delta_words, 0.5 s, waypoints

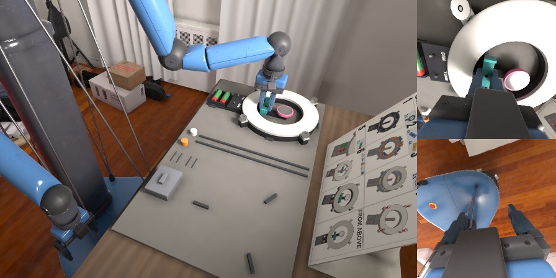R -370 839 416, 0 100 0, -47 0 -88, 94. L 218 590 803, 0 100 0, 92 0 -39, 21. Base. Camera 1393, 2 69 73, 100 -3 0

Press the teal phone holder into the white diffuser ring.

R right 0 L down 11 close 21 B500500500
